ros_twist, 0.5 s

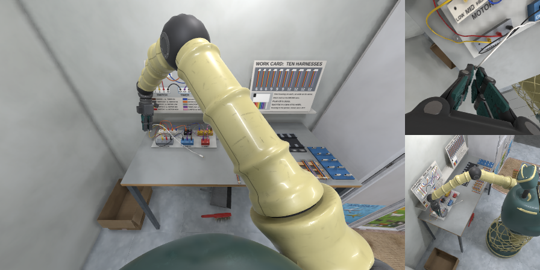R 854 87 149, -22 20 -96, -91 -41 12, 8. Base. Head -18 40. Camera 131 -27 638, 73 -24 -64, -31 -95 0

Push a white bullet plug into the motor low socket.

twist: {linear: {x: 0.091, y: -0.063, z: 0.030}, angular: {x: -0.33, y: -0.46, z: 0.98}}
gripper: {position: 0.000}
cmd_vel: {linear: {x: 0.000, y: 0.000}, angular: {z: 0.000}}
head: {pan: 0.00, tilt: 0.00}
